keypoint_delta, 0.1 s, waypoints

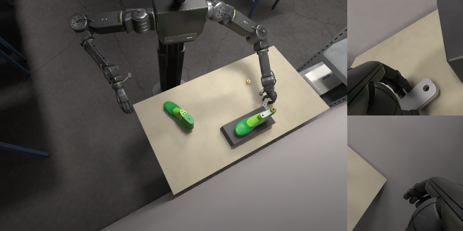R -220 868 393, 14 94 -31, 39 -34 -85, 73, tips 12 -4 105, 17 81 106, 3 82 105, -11 82 102, -23 82 89. L 709 1078 543, 0 100 1, -87 0 50, 25, tips 12 -20 104, 20 -57 105, 5 -57 105, -8 -34 50, -17 -33 45. Base. Camera 1099, 3 93 37, 100 -3 0

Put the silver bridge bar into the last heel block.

R499500500502499496500501505t500500500i500500500m500500501r500500500l500500500 L500477500513500493487499507t502480494i499511497m500510497r500500499l500499498 B501501500
